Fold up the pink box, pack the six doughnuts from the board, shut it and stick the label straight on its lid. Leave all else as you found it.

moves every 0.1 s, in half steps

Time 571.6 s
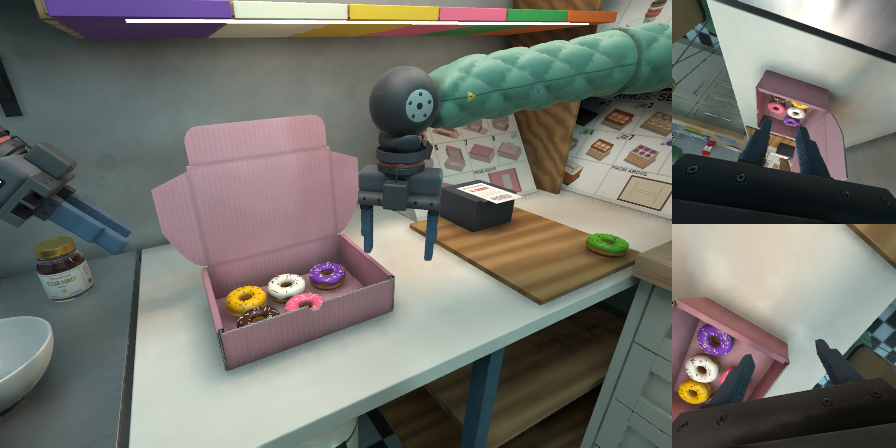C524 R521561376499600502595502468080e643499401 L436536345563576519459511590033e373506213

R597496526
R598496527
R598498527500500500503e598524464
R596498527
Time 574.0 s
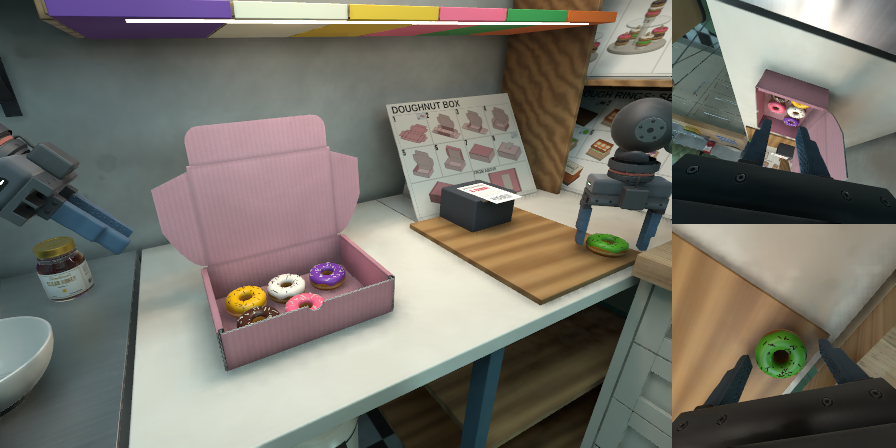C524 R624577404499600501595501468088e730531333 L436536345563576519459511590033e373506214

hold
hold
R500496496502500501497
R499496497502500501508
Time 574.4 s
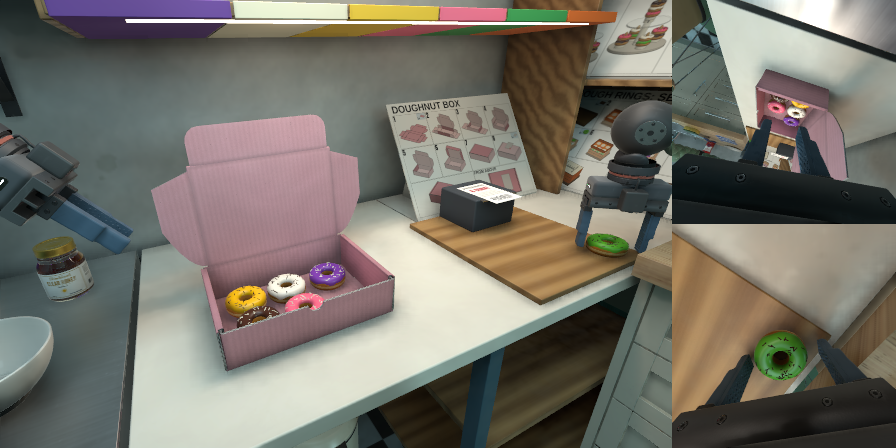C524 R624578404499600502595502468085e731531333 L436536345563576519459511591033e373506214

R499496497500500500497
hold
hold
R499496497500500500497
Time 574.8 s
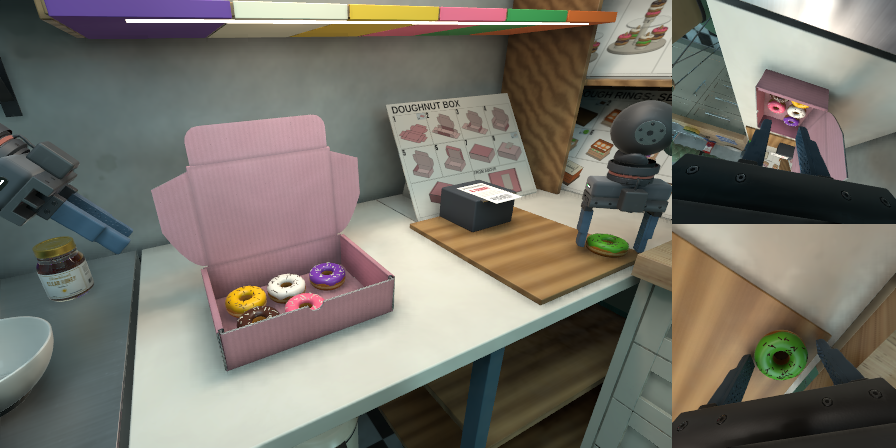C524 R624578404499600502595502468079e731531333 L436536345563576519459511591033e373506214

hold
R499496497500500500497
hold
R499496497500500500497
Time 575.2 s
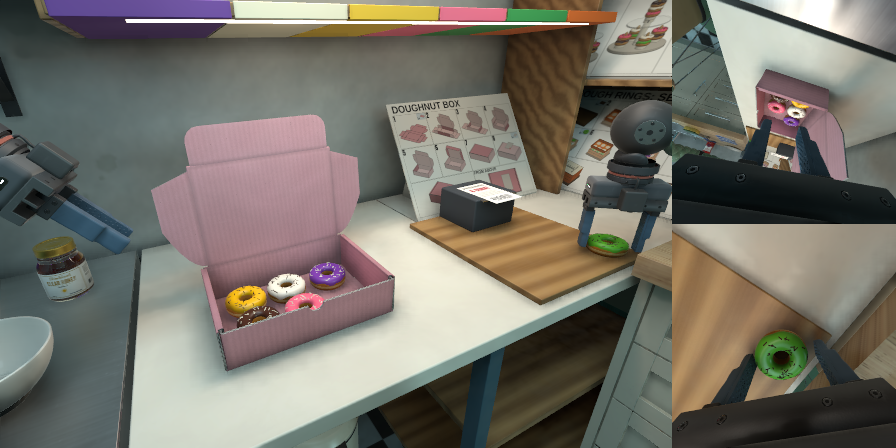C524 R623578404499600501595502468076e730531333 L436536345563576519459511591033e373506214

hold
R501496498500500500497
hold
R499498497500500500497
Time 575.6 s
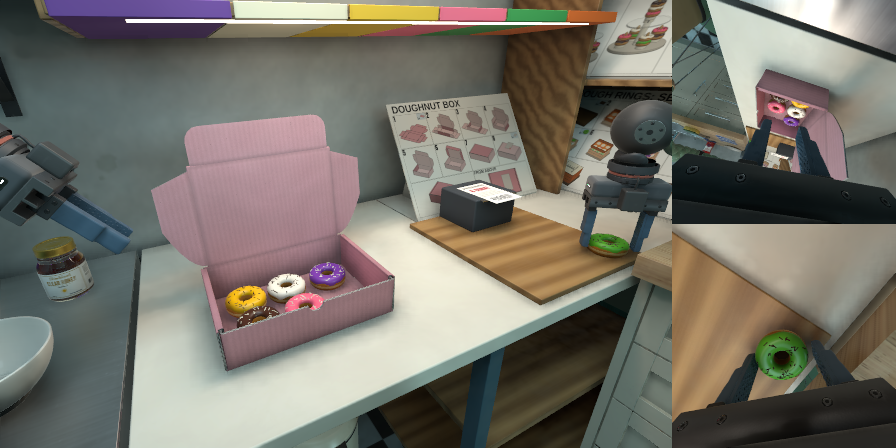C524 R624578404499600501595502468067e730531333 L436536345563576519459511590033e373506214

hold
R499496497502500501497
hold
R500496496500500500497
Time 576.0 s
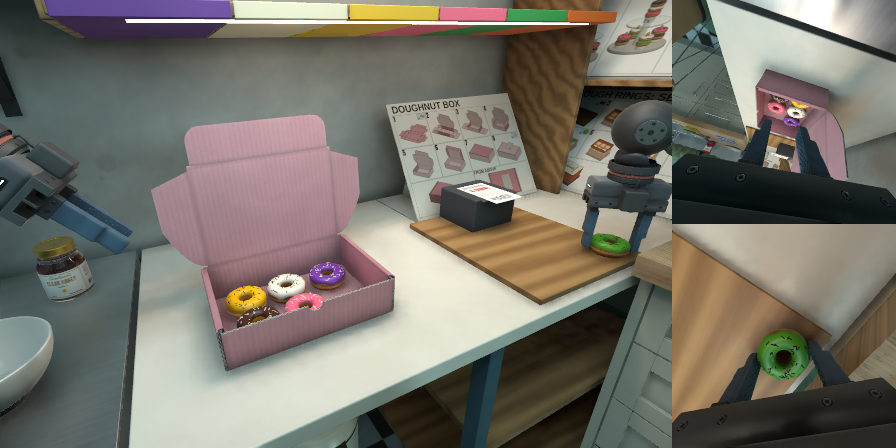C524 R623578404498600502595502468064e731531333 L436536345563576519459511591033e373506214

hold
R501496498501500498497
hold
R499496497500500500497
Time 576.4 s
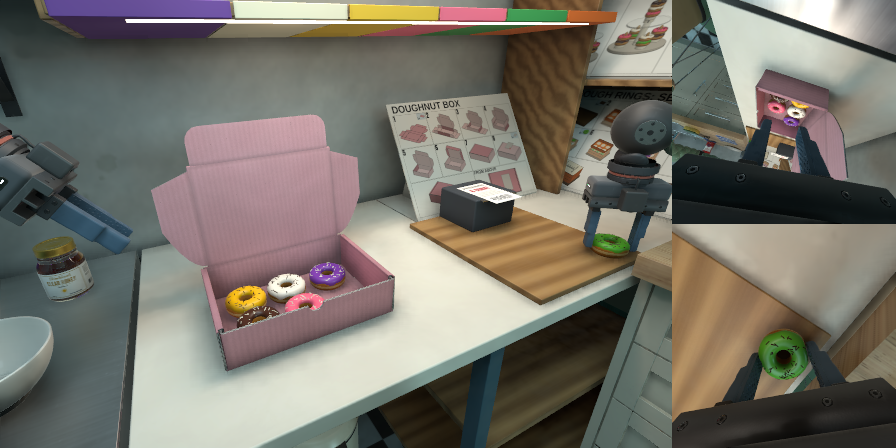C524 R624578404499600502595502468059e731531333 L436536345563576519459511590033e373506214

hold
R499498497500500500497
hold
hold
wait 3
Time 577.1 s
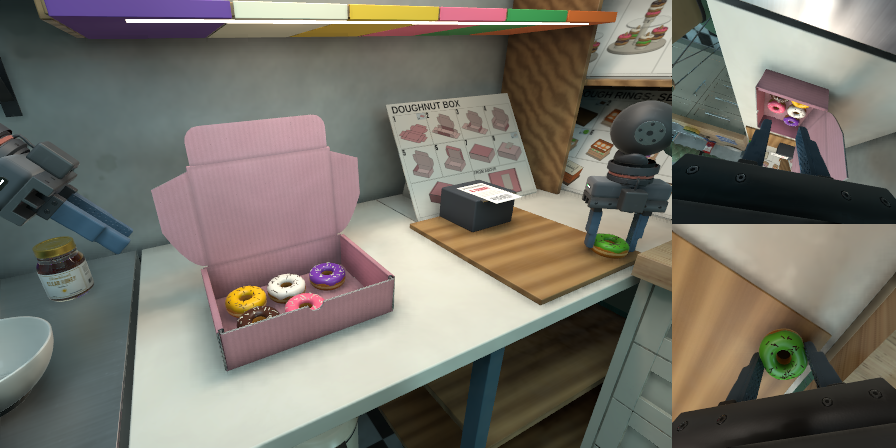C524 R623578404499600502595502468053e730531333 L436536345563576519459511591033e373506214

R499496497500500500505
R497496496
R496496496500500500497
hold
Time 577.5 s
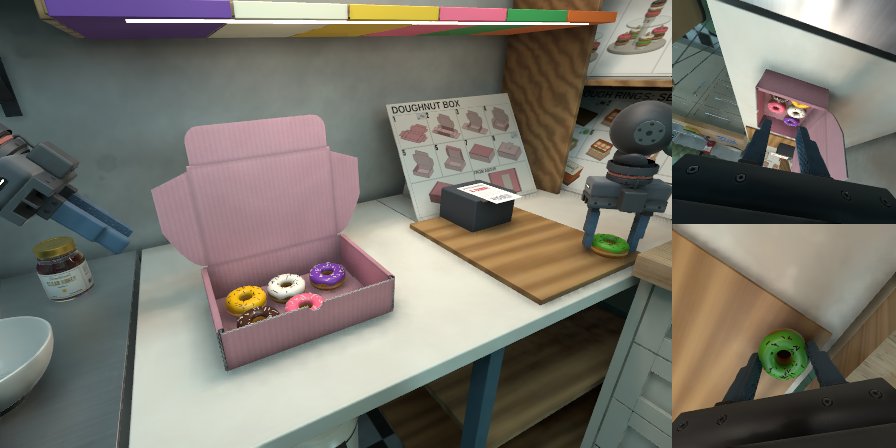C524 R623578404499600501595502468059e730531334 L436536345563576519459511591033e373506214

hold
R499496497500500500497
hold
hold
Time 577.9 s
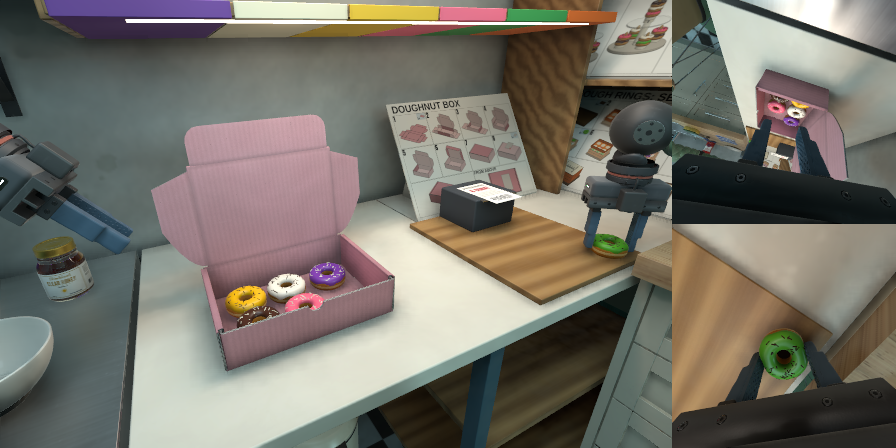C524 R623578404499600501595502468054e730531334 L436536345563576519459511591033e373506214

R499478497
R495456497
R479438494
R461432489502500501504
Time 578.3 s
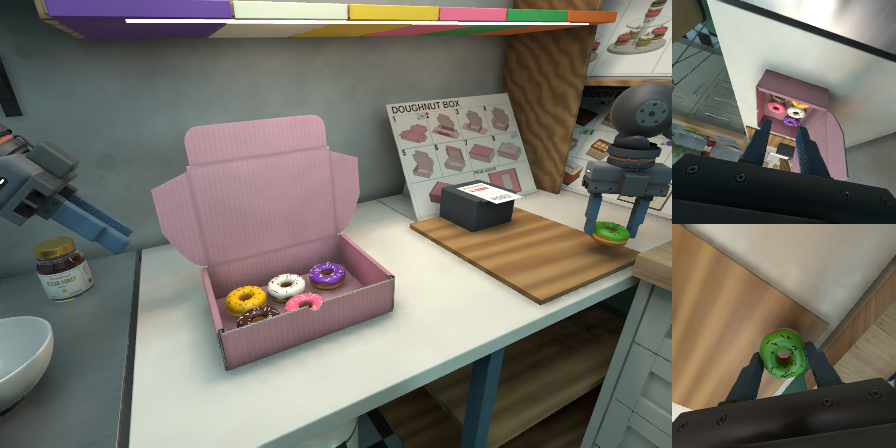C524 R620569403499600501595502468054e729530335 L436536345563576519459511590033e373506214

R439438483
R426448479
R418458477
R418464477498500499497
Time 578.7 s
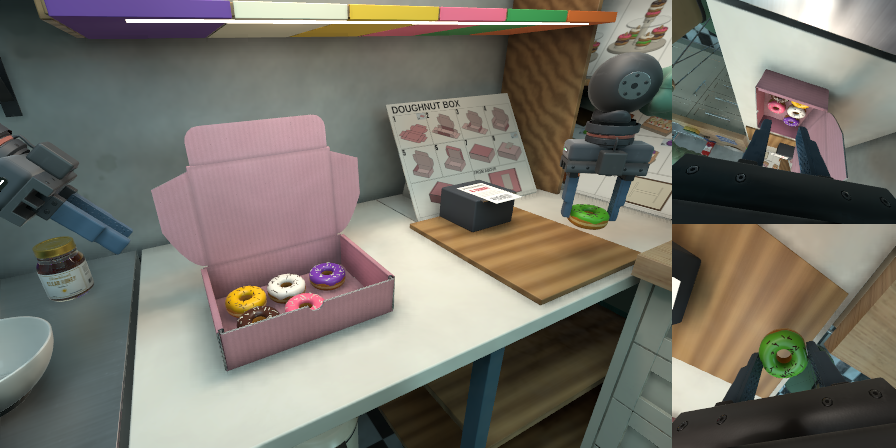C524 R605560399499600502595502468058e723525347 L436536345563576519459511590033e373506214

R417478474
R413492473500500500500
R413498473
R414498475e433466572
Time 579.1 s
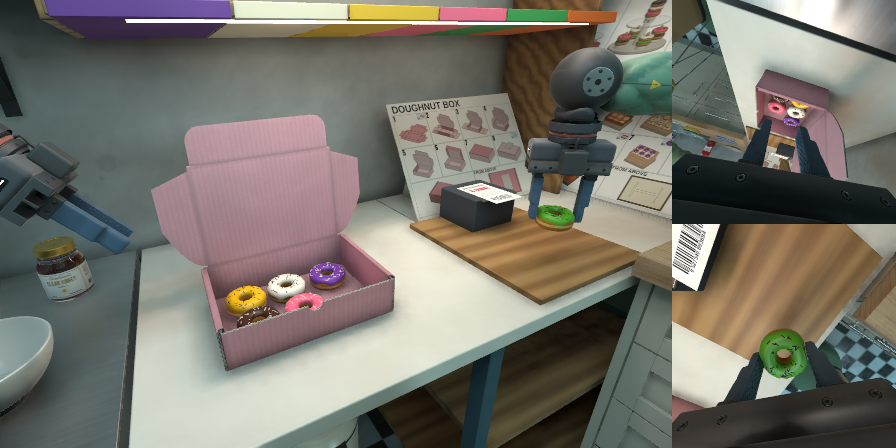C524 R587558394499600502595501468055e712519361 L436536345563576519459511591033e373506214

R413498477
R409496477e420460572
R412496474
R410492473
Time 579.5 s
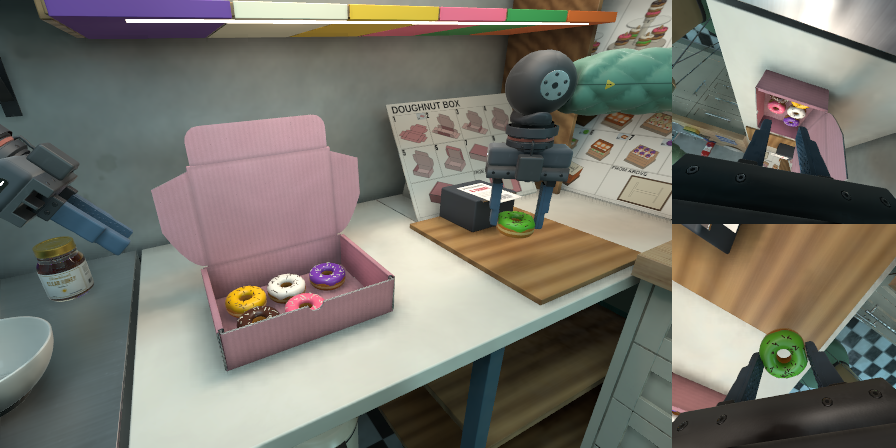C524 R568558390499600502595501468055e697511375 L436536345563576519459511590033e373506213

R409494473
R410496475
R412496474e405470556
R416498476
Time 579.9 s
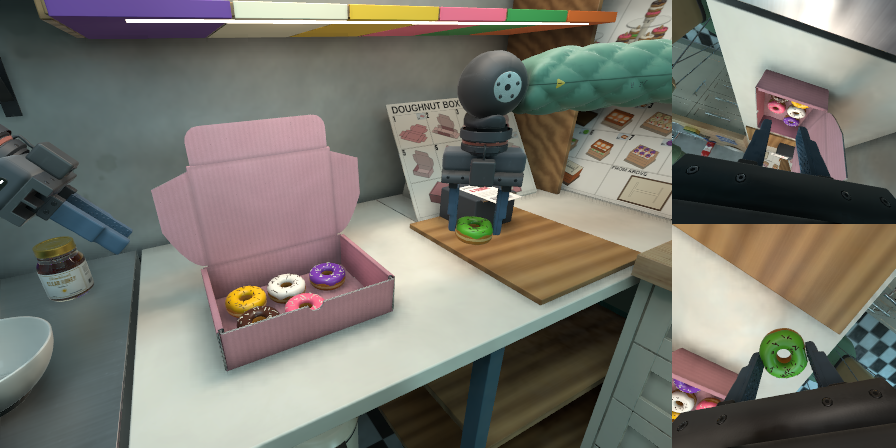C524 R551558386499600502595501468055e679505387 L436536345563576519459511591033e373506213

R414498475
R416500476e403480543
R413498477
R413498477
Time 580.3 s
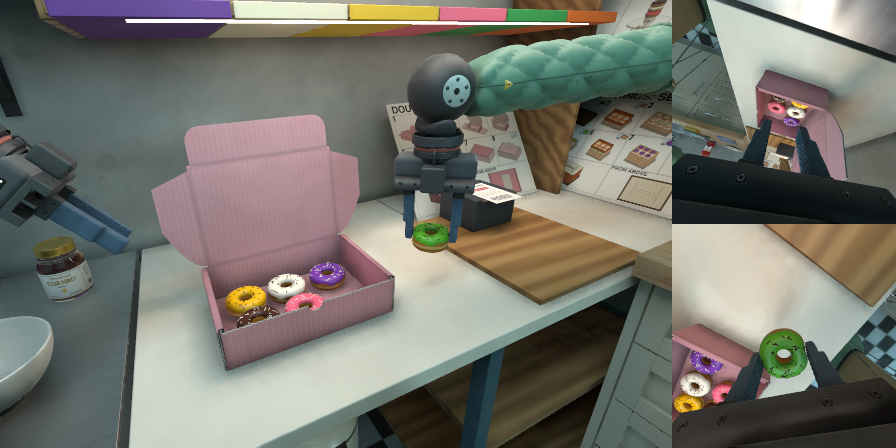C524 R530558381499600502595501468055e659500396 L436536345563576519459511591033e373506213

R413498477
R411496481e395486528
R412498479
R413500477
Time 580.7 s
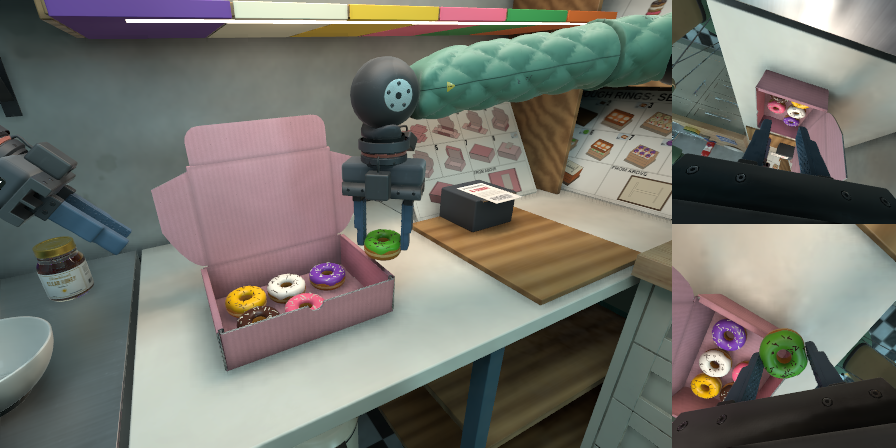C524 R511558376499600502595501468055e638496401 L436536345563576519459511591033e373506213

R418506477e401498516
R426516479
R454544489
R487570500
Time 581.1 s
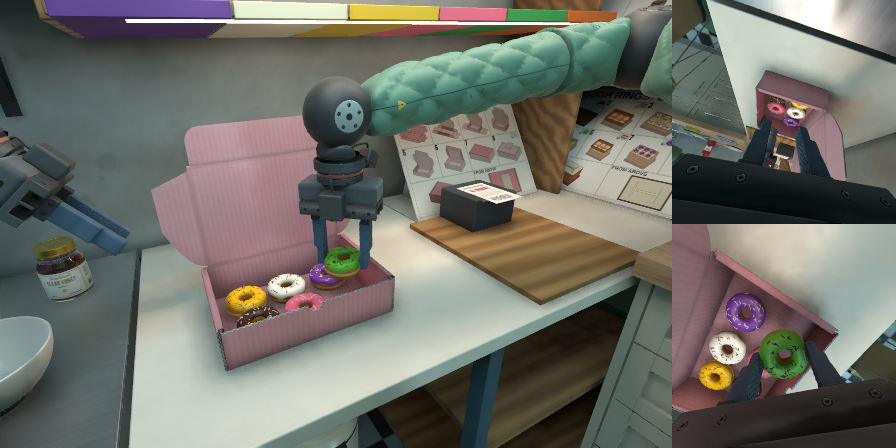C524 R498566373500600502595501468055e621497404 L436536345563575519459511591033e373506213

R504580504e487544509
R505574503
R504558500
R501538498
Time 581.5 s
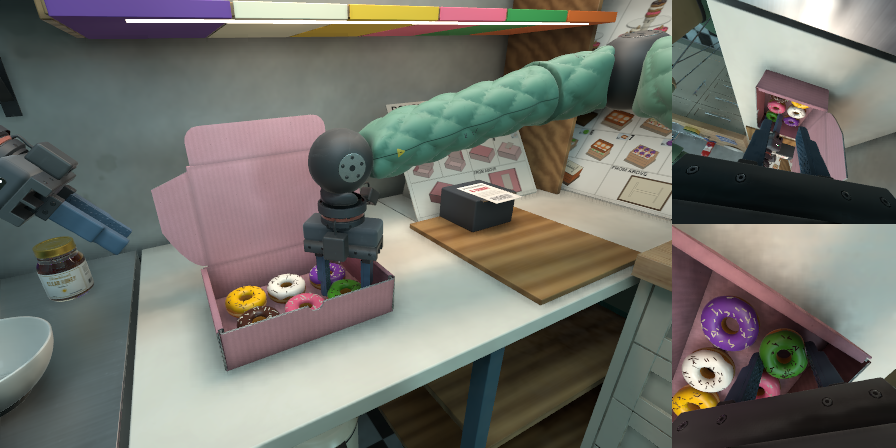C524 R498579374499600502595501468055e619505405 L436536345563576519459511591033e373506213

R503520499
R503506499
hold
hold
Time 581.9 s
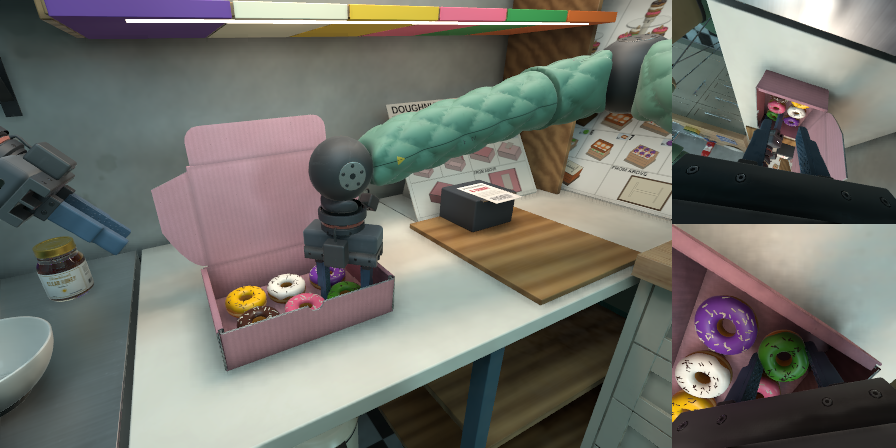C524 R498582374499600502595502468055e619506406 L436536345563576519459511591033e373506213

hold
hold
R503500499500500500516 L502498501504506502500
R503498499 L501498503510514503500
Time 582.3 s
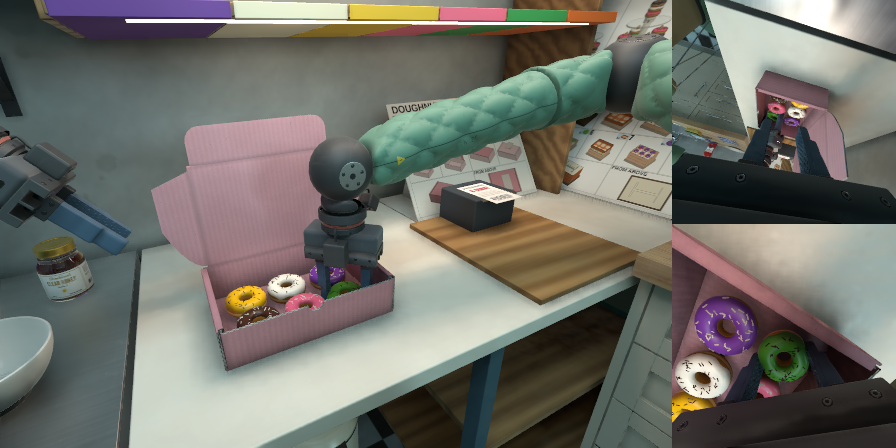C524 R498582374499600502595502468059e619506406 L436537345563576518462509592033e373506213

R503490499 L499498506517520506500
R503480499 L498498508521526508500
R503466499 L500498509522530509500
R504456500e496480498 L501498507522530509500
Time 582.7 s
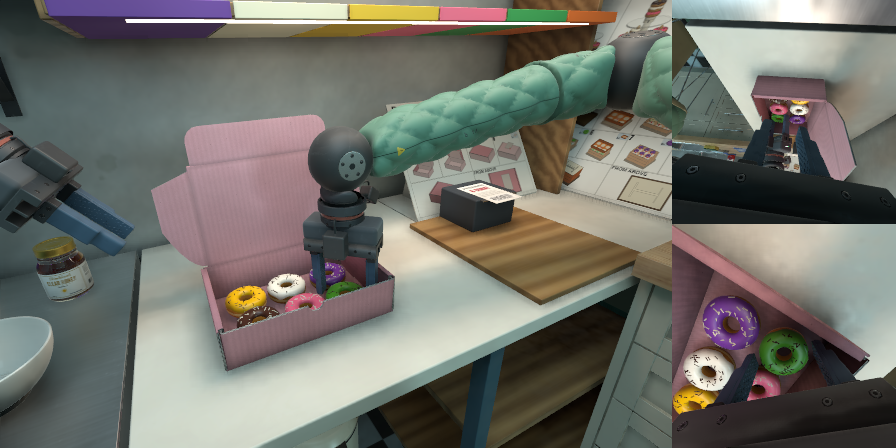C524 R498577374499600502595501468071e619505405 L434538345562576518480494598033e373509215

R503450499 L498500508522528509500
R503450499 L498498508522528509503
R504454497 L500502509522530509500
R506452501 L502500510522530509500
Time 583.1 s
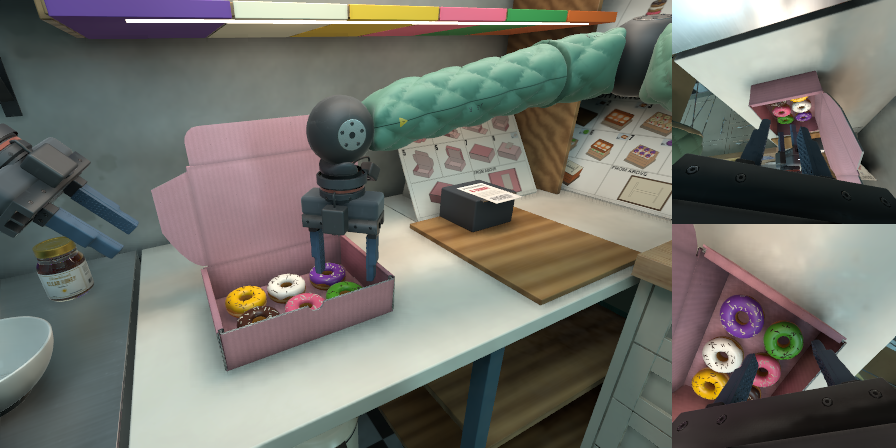C524 R499567374499600502595502468071e621500405 L433539346561577517502477597036e373511217

R509452504497504501500 L500498509522530509496
R513456511496506503497 L496500507522528509500
R517466515494508504508e524498496 L496498507522528509500e501510521
R520478519493512505497 L498498508522528509500
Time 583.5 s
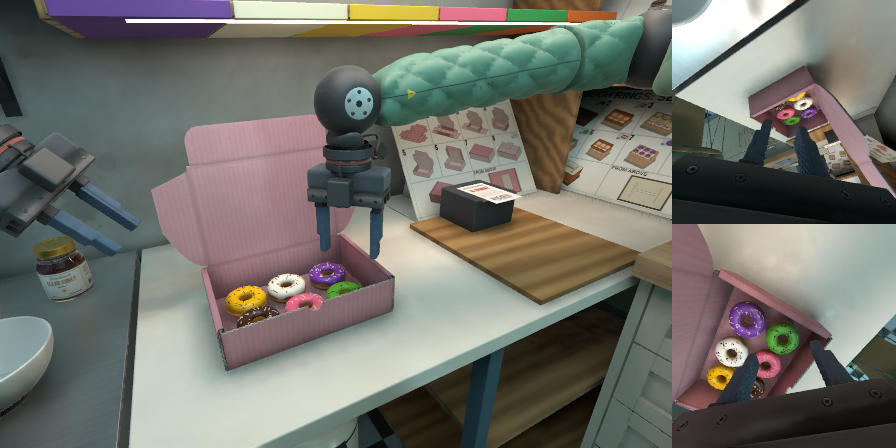C524 R501560376497600499593502464068e625497404 L431541347560578517521464591032e373513219

R522486520492512507500 L500498509522530509500
R521488521493512505500 L500500509522530509500
R519488521491512505500 L500500509522528509500
R519488521491512504497 L497498510522528509500
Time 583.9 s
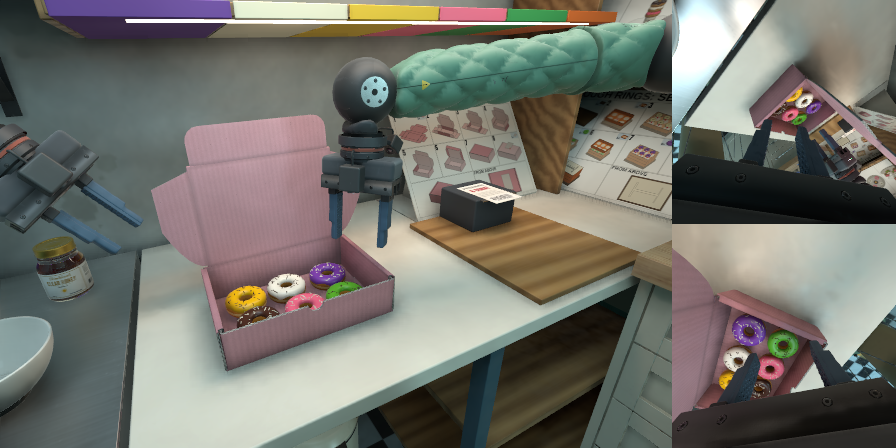C524 R505558381493599493589503455063e633499403 L429542349559579518544451575032e373515221

R522488520492512507500 L498498508522530509500
R523488520492512507497 L500500509522530509503e502510523
R522488520493512505500 L500500509522528509500
R519488521493512505497 L498498508522528509500
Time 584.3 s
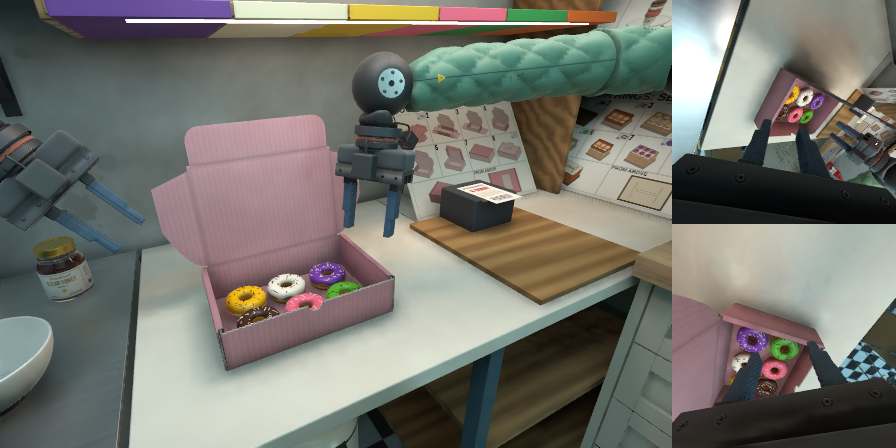C524 R510556386488599489585504447057e642501401 L426544351557580518562443555035e373517224

R519490521493512505500 L496500507522530509497
R519490521491512505497 L497500510522530509500
R517490520491512505500 L499500511522530509500
R519488521493512505497 L499498511521530508500
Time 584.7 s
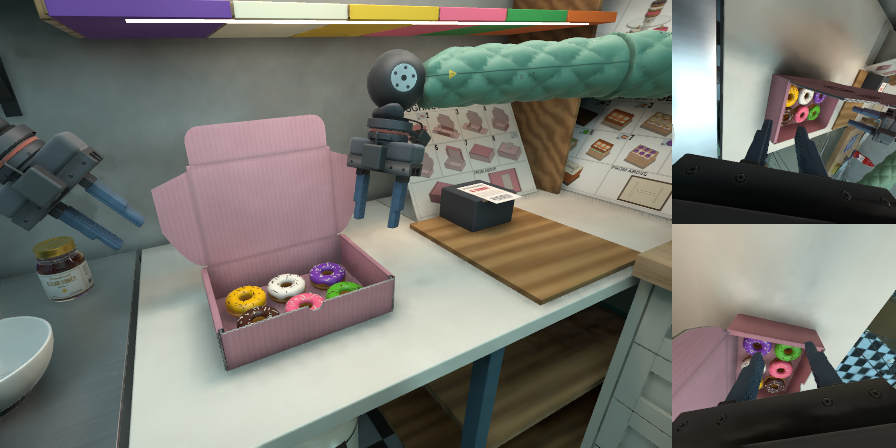C524 R513554391483597484579504439051e648503400 L424545354557580519575441530031e373520226

R521486521492512507500 L500500509521530508500e504510524
R521486521492512507497e524508492 L502500510522530509500
R521488521493512505500 L502498510522530509500
R520484519493512505497 L502496510521530508500
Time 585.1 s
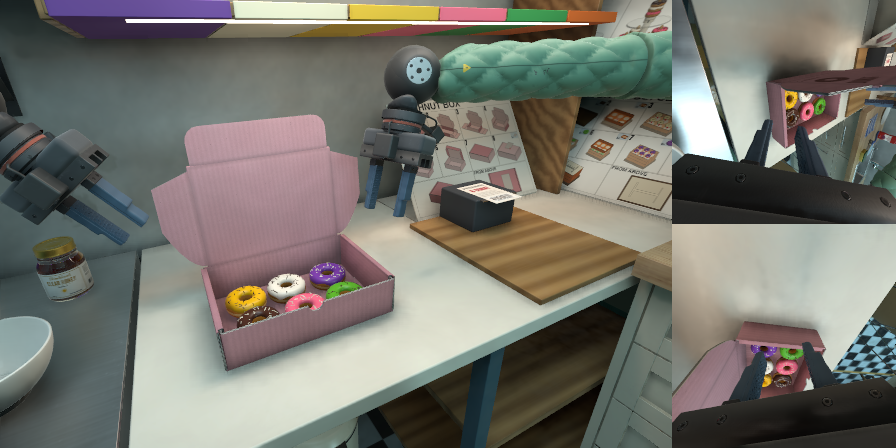C524 R518552396477595480574504432045e656504398 L422546357556581519582443503031e373521229

R521490517491512505500 L500502509521528508500
R520490519491512505497 L499500511522530509500
R519488521493512505500 L500500509521530508500
R519486521492512507497 L500500509521530508500
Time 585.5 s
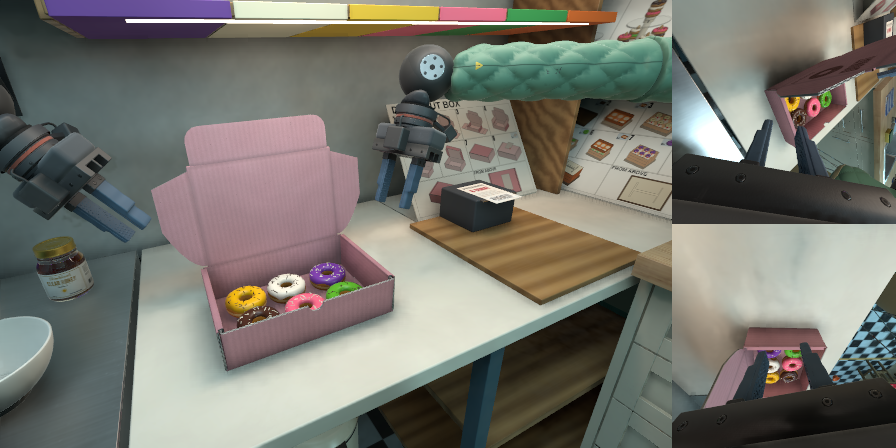C524 R522550400471593477567502426039e662507396 L421548361555581519583449476031e374524232

R513484520492512507500 L500498509522530509500
R505486521493512505500 L500498509522530509500e505510522
R496486521491512504500 L500500509521530506500
R489488521491512504497 L499500511521530506500
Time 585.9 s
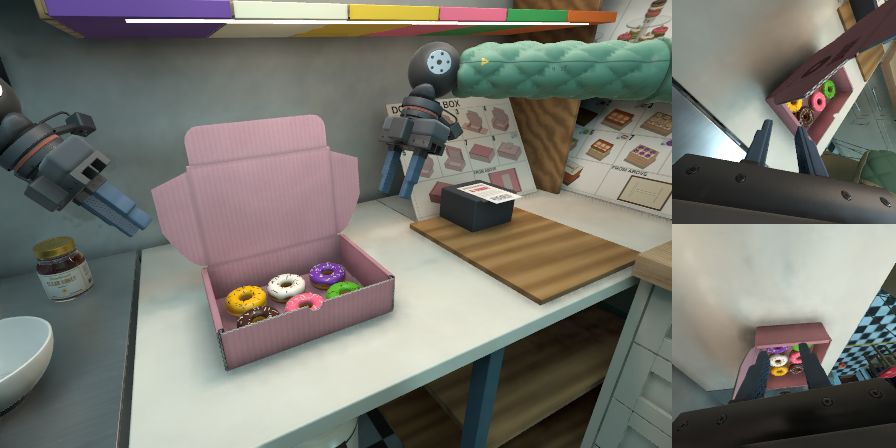C524 R523548405466590474561500421039e665508394 L420548364555581520578458454031e374525234

R483490521493512505508 L499502511521530508500
R479490519493512505500 L500500509522528509500
R479488521493512505500 L498500508522530509500
R479488521493512505497 L498500508521530508500e505510521
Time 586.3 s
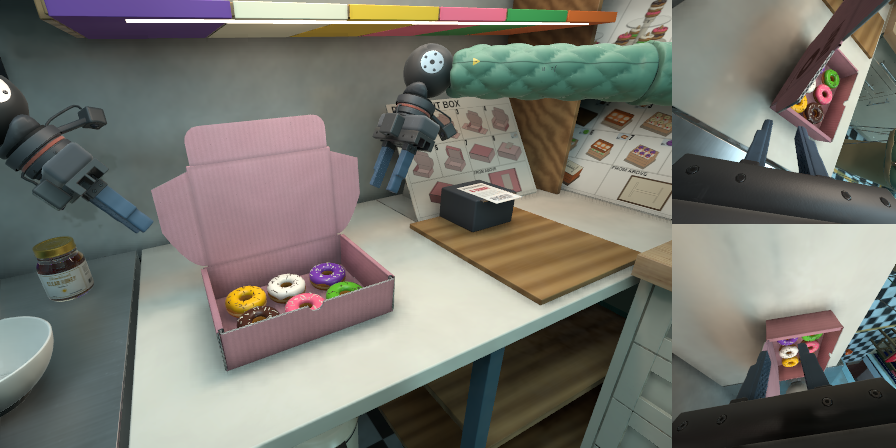C524 R519547410460587472553497415037e664509395 L419549369555581520566473430031e375528237

R478486522493512505500 L498500508521530508500
R478486522493512505497 L498498508522528509500
R480488522493512505500 L499500506521528508500
R482490518493510505500 L499498506517524506500
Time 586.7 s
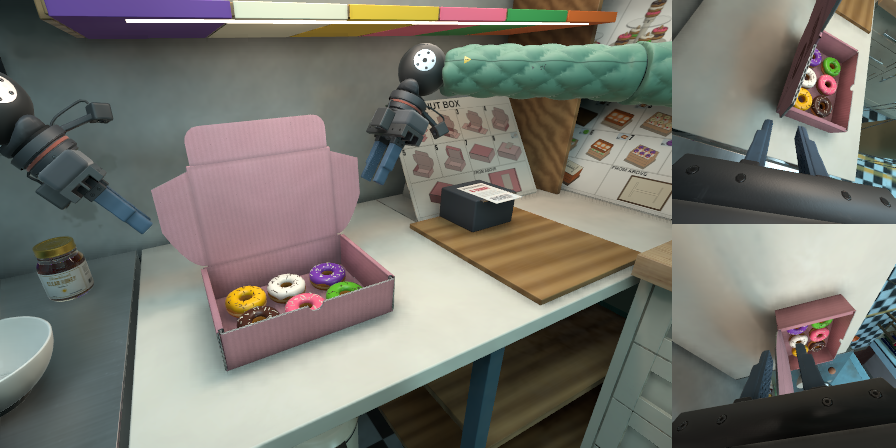C524 R515545416454584471546494411031e661509396 L419549373554581521551488415031e375530239

R487492513496508504500 L502500505513520504500
R491494509496506503500 L501500503510514503500
R495494502 L500498500505506503500
R498496499500502500503
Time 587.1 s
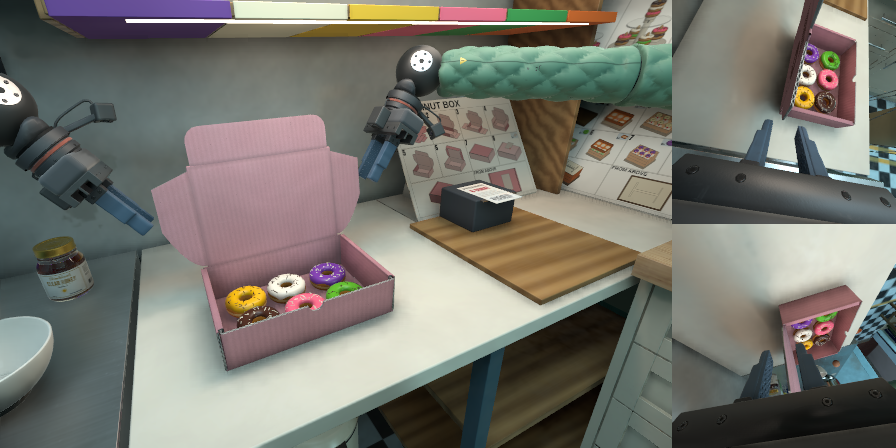C524 R513545418452582470543492410031e660510397 L419549375555581521544494410031e376531240

R499496497502500501500
hold
R502496496500500500497
hold
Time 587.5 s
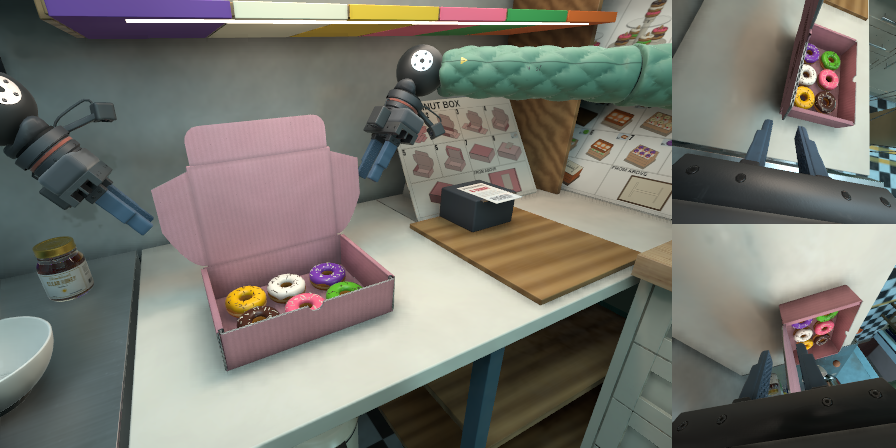C524 R514544417452583471543493410031e660510397 L419549375554581522544494410031e376531240

hold
hold
Le502490510
Re487498505 Le501470507
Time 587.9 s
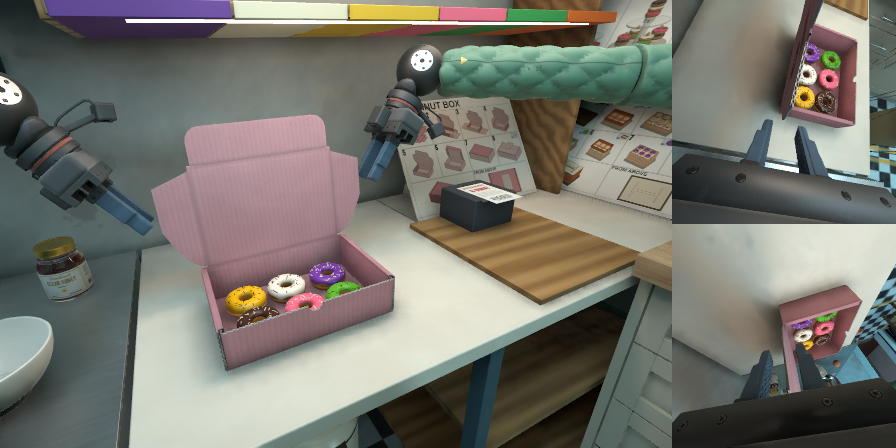C524 R514544417452583471543493410031e660510397 L419549375554581522544494410031e376530240

L501496498e499456506
R499496497500500500503e486504506 Le502452505
Le503452504
R501498498500500500497e486502506 Le504454506
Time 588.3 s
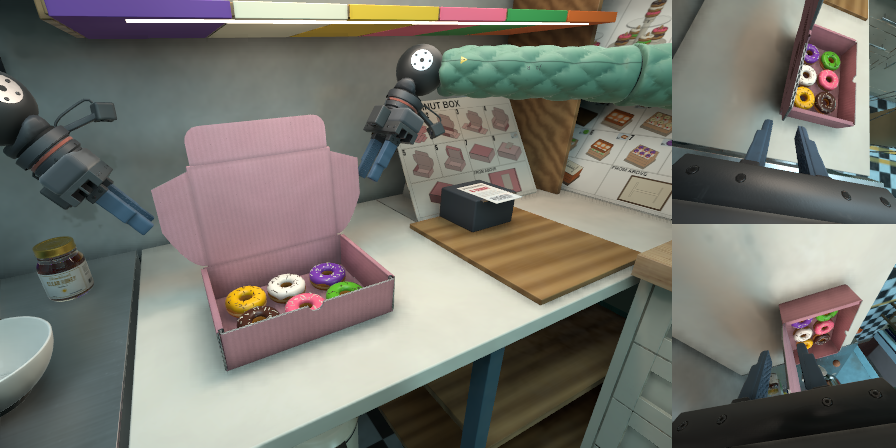C524 R513545417452583470543493410034e660510397 L419549375554581522544494410031e375519239

Le505456509
Le506450510
Le508456511
Le509456513
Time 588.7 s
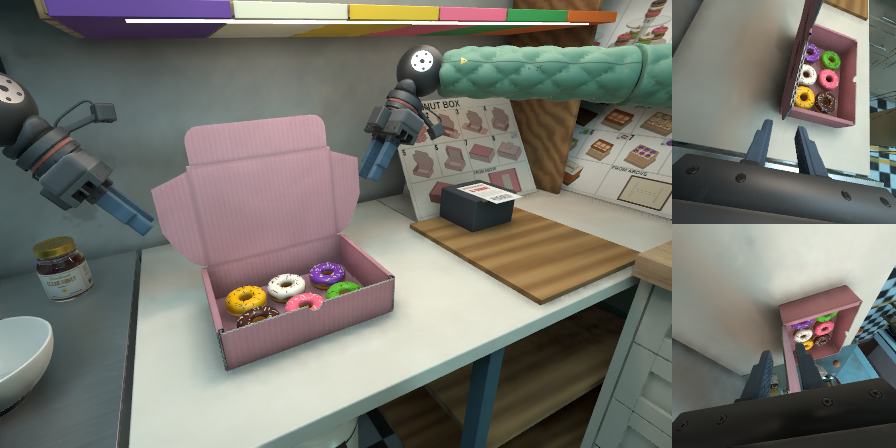C524 R514544417452582470543493410031e660510397 L419549375554581522544494410031e376508238

Le509454513
Le509464513
hold
hold
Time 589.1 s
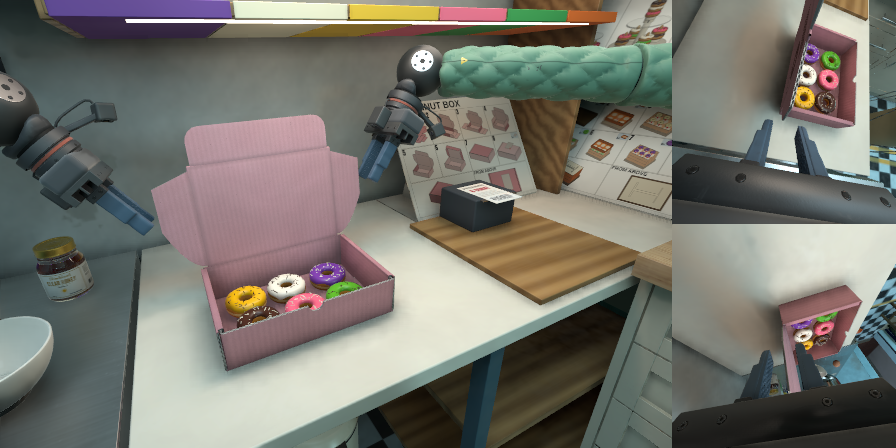C524 R514544417452582470543493410031e660510397 L419549375554581522544494410031e377500237

hold
hold
R497498496500500500497 L501498498500500500503
R490496493500500500507 L506496501
R479496489500500500490 L515496505500500500493
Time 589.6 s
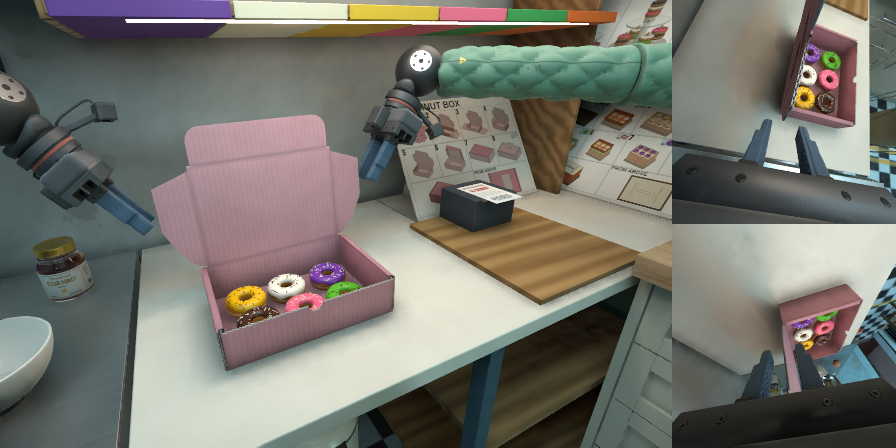C524 R513544417452582470543493410028e659510397 L419549375554581522544494410034e377500238

R473496487500500500496 L522496509
R472496484500500500494 L526498511500500500484
R474496485e468494511 L526498511e507500530
R477496484502500501494 L525496508502500501496
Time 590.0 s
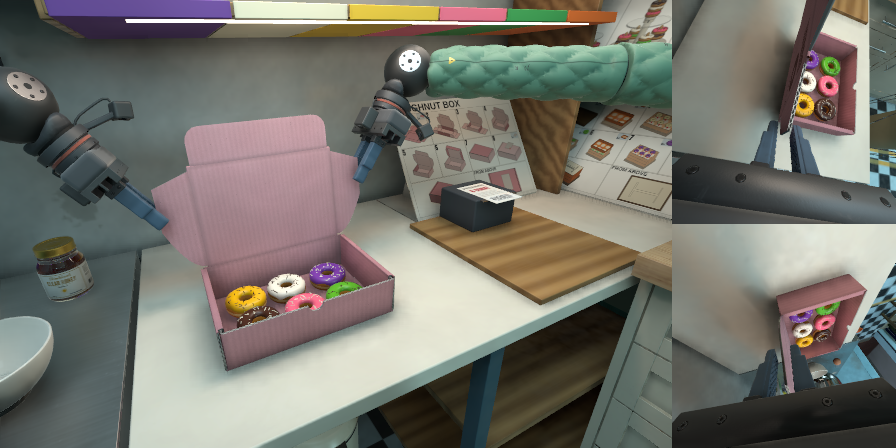C524 R508544415452582470543492410018e655509399 L423549377554581521544494410018e378500241

R485496490 L518496504
R492498494 L511496501
hold
hold
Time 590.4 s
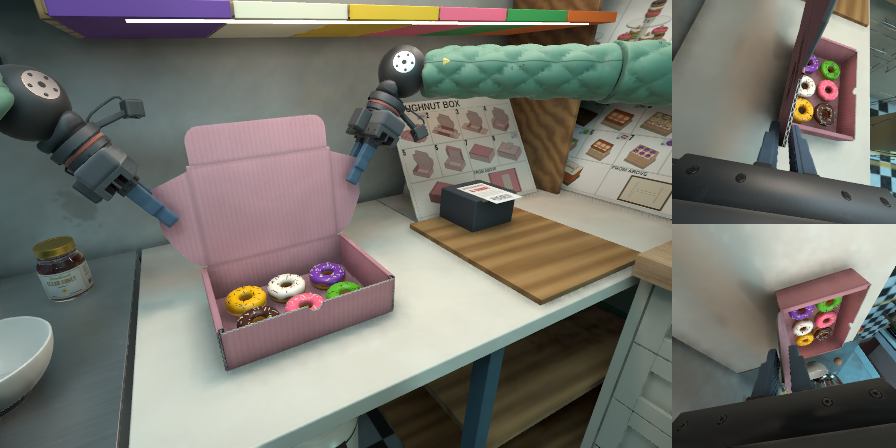C524 R505544413452582471543493410014e653508399 L427548379554581522544495410014e379499242

R501496498500500500486 L499498497500500500486
hold
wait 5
L501498498
hold
